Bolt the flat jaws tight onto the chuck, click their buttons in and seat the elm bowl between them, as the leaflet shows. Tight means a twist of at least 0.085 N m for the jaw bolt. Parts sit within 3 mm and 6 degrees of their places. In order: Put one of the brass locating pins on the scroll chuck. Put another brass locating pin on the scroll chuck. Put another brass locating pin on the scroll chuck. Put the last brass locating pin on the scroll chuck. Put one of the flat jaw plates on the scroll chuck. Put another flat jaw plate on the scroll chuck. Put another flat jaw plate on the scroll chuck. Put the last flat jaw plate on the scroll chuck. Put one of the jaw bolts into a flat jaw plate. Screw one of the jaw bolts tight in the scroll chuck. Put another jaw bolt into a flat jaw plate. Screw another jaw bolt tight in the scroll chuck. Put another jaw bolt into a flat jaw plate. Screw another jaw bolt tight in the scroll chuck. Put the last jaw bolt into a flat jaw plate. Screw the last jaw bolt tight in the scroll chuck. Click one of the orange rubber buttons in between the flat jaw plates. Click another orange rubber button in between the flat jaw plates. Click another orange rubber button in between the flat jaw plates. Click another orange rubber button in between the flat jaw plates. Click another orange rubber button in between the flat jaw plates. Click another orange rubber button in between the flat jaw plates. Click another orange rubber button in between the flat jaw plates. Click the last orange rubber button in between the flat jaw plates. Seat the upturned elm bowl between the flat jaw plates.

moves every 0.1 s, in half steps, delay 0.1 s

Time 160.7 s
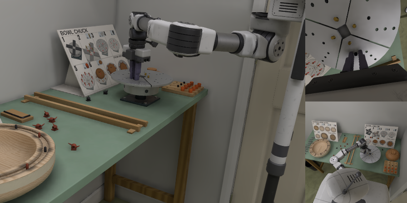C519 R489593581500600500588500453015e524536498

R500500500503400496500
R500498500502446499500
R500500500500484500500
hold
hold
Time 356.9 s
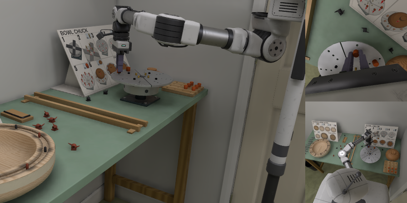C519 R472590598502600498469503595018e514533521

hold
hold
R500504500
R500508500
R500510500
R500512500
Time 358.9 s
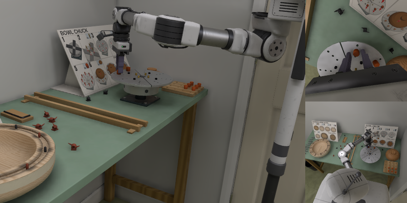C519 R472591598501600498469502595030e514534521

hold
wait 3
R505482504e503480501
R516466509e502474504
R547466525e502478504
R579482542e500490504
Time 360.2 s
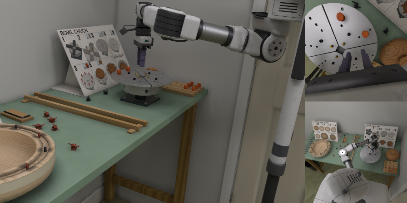C519 R499585613500600498469502595030e514528526

R604500553
R604500553
R604500553e494494557
R604504553501502497500e497492567
R603510552e498498569
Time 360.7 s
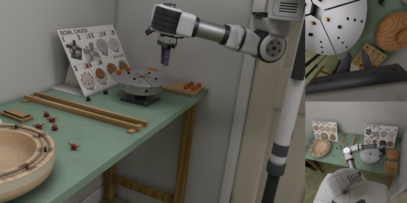C519 R525585626501600498469502595030e512526540

R599530549e499508571
R590548545499500498500e500518572
R569572536e500530559
R547586525e500540546
R525582512e498544526
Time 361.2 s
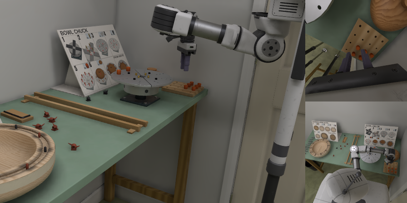C519 R546597638501600497470503595030e512531557

R509562504e498530508
R502534499e499520503
R500512500e498508496
Re499500498
hold
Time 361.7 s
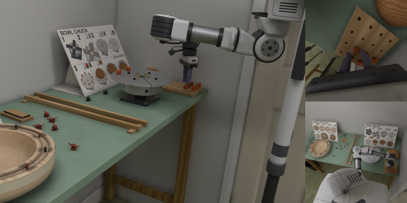C519 R548608639501600498470503595030e512536558

R500502500
R500512500
R500522500
R498528501
R500528500
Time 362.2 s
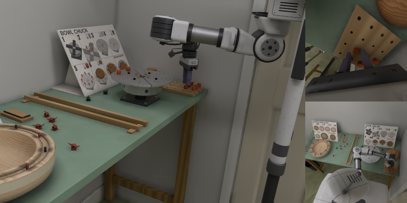C519 R548611639501600498470503595030e512538558

R500518500
hold
hold
hold
R500500500500500500470
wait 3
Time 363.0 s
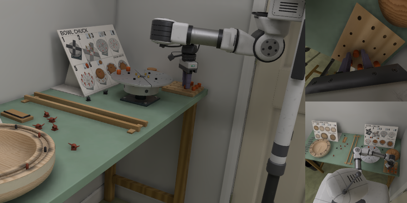C519 R548614639501600498470503595027e512539559

hold
hold
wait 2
R500484500
R499464498e501478497
R496436497e501460488
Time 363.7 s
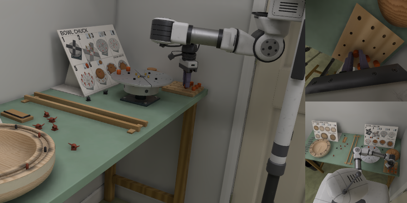C519 R548610639501600498470503595018e512538558

R492416493e501452481
R481402485e501450468
R468396474e501450456
R448410458500500500500e502462440
R431430444e502474424
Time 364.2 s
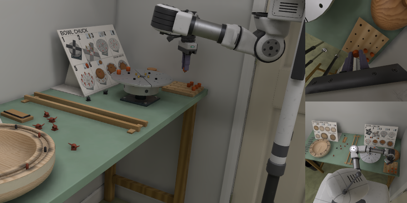C519 R542587633501600498470502595018e512526549

R417460434e503488412
R407482428e505498409
R405496424e509506411
R405500424499500503500e512510416
R406500426e515510422
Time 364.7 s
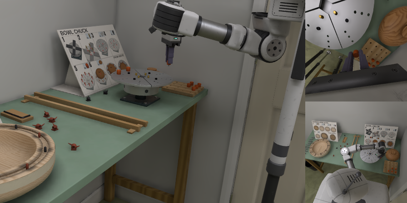C519 R519581615502600498470503595018e514525526

R406500426e516512428
R405500424e518508436
R405502424e518510440
R407502423e518508449
R407502423499500503500e516510457
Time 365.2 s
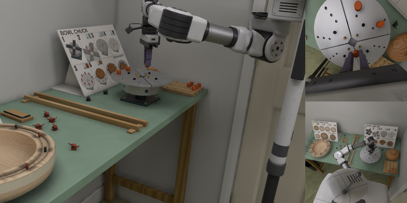C519 R496581595502600498470503595018e519528510

R407502425e516506462
R413508431e512510471
R436522448e507512483
R460532467
R483526486
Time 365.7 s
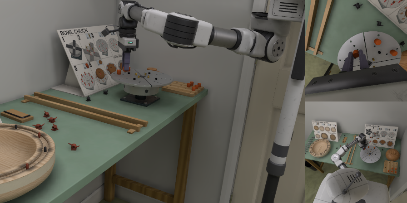C519 R478585580502600498470503595018e521531503

hold
hold
hold
R500508500
R500516500
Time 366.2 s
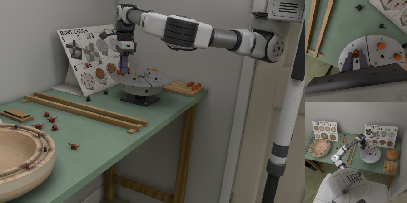C519 R477587580501600498470502595018e521532503

R500516500
R501512502
R501510502
R500508500
R500504500
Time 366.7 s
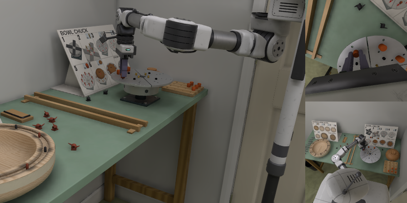C519 R477590580502600498470502595018e521534503

R500502500
hold
hold
R500504500
R500508500
R500510500
